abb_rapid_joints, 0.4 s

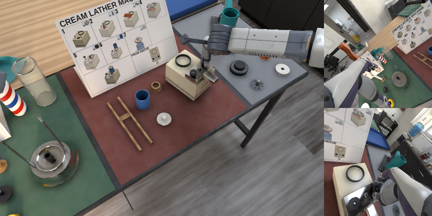R joints 103 49 -119 82 62 -64 85, 668 -393 133, 0 0 -100, 77 -64 0, 15, tips 14 32 124, 24 60 126, 6 62 125, -10 43 56, -22 42 51. L joints 96 47 -57 101 71 -102 46, 564 234 409, 0 0 -100, -100 0 0, 96, tips 15 12 123, 21 -106 124, 4 -106 125, -13 -107 122, -28 -104 102. Torso joints 681. Camera 227 82 794, 45 -29 -84, -54 -84 0
T_ROB_R: MoveAbsJ [102.7,49.1,-119.0,82.4,62.0,-63.6,84.8], vmax, fine, tool0;
T_ROB_R: g_MoveTo 14.5;
T_ROB_R: Set_thumb [14.3,31.7,124.2];
T_ROB_R: Set_index [24.4,60.4,125.7];
T_ROB_R: Set_middle [6.4,62.1,125.3];
T_ROB_R: Set_ring [-10.0,43.2,55.5];
T_ROB_R: Set_little [-21.9,42.0,50.6];
T_ROB_L: MoveAbsJ [95.9,46.8,-57.1,101.1,71.0,-102.4,46.2], vmax, fine, tool0;
T_ROB_L: g_MoveTo 96.0;
T_ROB_L: Set_thumb [15.0,12.0,123.1];
T_ROB_L: Set_index [21.1,-105.6,124.2];
T_ROB_L: Set_middle [4.0,-106.2,125.3];
T_ROB_L: Set_ring [-12.6,-106.9,121.5];
T_ROB_L: Set_little [-28.2,-104.4,102.2];
Set_torso [681.3];

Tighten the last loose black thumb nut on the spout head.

T_ROB_R: MoveAbsJ [103.3,46.0,-120.4,80.4,63.6,-68.9,93.3], vmax, fine, tool0;
T_ROB_R: g_MoveTo 0.0;
T_ROB_R: Set_thumb [22.3,59.7,112.2];
T_ROB_R: Set_index [20.9,45.1,119.7];
T_ROB_R: Set_middle [5.5,49.6,119.7];
T_ROB_R: Set_ring [-10.2,43.5,55.4];
T_ROB_R: Set_little [-21.5,42.0,50.5];
T_ROB_L: MoveAbsJ [96.1,46.6,-57.1,101.0,71.1,-102.6,46.2], vmax, fine, tool0;
Set_torso [680.0];
